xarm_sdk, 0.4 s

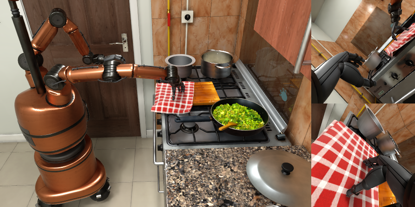R 521 -597 931, 2 1 -100, 96 30 2, 81, tips 13 -11 103, 18 89 104, 3 90 105, -11 90 102. L 464 -156 1003, 49 -50 -71, -50 50 -71, 61, tips 12 -2 104, 18 -76 106, 3 -76 105, -11 -76 102. Camera -450 -1411 1707, 58 60 -55, 70 -71 -3
right.set_servo_cartesian([521.4, -596.7, 931.1, 178.9, -0.4, 107.2])
right.set_gripper_position(850)
right.move_thumb(12.6, -11.1, 103.0)
right.move_index(17.9, 89.0, 104.3)
right.move_middle(3.1, 89.7, 105.1)
right.move_ring(-10.6, 90.3, 102.3)
left.set_servo_cartesian([464.3, -156.4, 1003.0, -135.2, -0.4, -135.1])
left.set_gripper_position(643)
left.move_thumb(12.3, -2.5, 104.4)
left.move_index(17.9, -76.3, 105.5)
left.move_middle(3.0, -75.8, 105.1)
left.move_ring(-11.0, -76.4, 102.2)

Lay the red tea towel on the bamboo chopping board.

right.set_servo_cartesian([525.4, -596.4, 918.9, 178.8, -0.5, 104.7])
right.move_thumb(12.8, -11.0, 103.1)
right.move_index(17.8, 88.5, 104.4)
right.move_middle(3.0, 89.7, 105.4)
right.move_ring(-10.5, 90.3, 102.3)
left.set_servo_cartesian([464.4, -156.4, 1002.9, -135.2, -0.4, -135.1])
left.set_gripper_position(645)
left.move_thumb(12.4, -2.1, 104.4)
left.move_index(17.8, -76.5, 105.5)
left.move_middle(3.0, -75.5, 105.1)
left.move_ring(-11.0, -76.0, 102.2)
